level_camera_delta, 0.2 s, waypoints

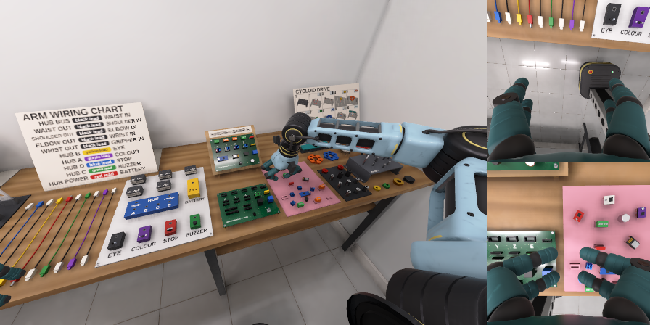R 128 422 436, -7 98 20, 96 1 28, 25, tips 19 -21 109, 19 21 109, -19 20 109, -19 -20 109. L -435 311 50, 0 100 0, 94 0 35, 112, tips 19 66 131, 19 -66 131, -19 -66 131, -19 66 131. Base. Camera 1302, 0 63 77, 100 0 0

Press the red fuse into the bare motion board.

R552508536501500499499t500500500i500500500m500500500 L500500500500500500500 B500500500
